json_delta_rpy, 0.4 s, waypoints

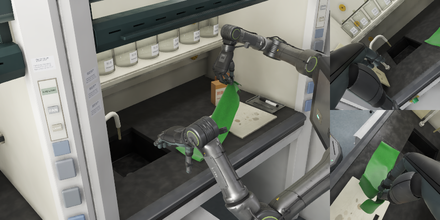R 449 -498 304, -29 -29 -91, 63 66 -41, 0, tips 18 46 150, 25 61 150, 4 60 150, -15 58 145, -33 60 130. L 686 202 344, 15 -20 -97, -55 80 -25, 114, tips 18 13 147, 25 -124 148, 5 -125 149, -15 -125 145, -33 -123 122. Camera 621 1296 1117, 8 -88 -47, -100 -7 -5

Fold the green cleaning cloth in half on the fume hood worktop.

{"right": {"position": {"x": -5.0, "y": -5.0, "z": -5.0}, "rotation": {"roll": -1.4, "pitch": 1.0, "yaw": 0.0}, "thumb": {"thumb_x": 1.2, "thumb_y": 18.6, "thumb_z": -5.9}, "index": {"index_x": -0.4, "index_y": -6.7, "index_z": -2.8}, "middle": {"middle_x": 1.0, "middle_y": -4.3, "middle_z": -2.0}, "ring": {"ring_x": 0.0, "ring_y": -0.1, "ring_z": 0.0}, "little": {"little_x": -0.4, "little_y": 0.8, "little_z": -0.8}}, "left": {"position": {"x": 0.3, "y": 0.4, "z": -0.2}, "index": {"index_x": 0.1, "index_y": 0.0, "index_z": 0.0}}}
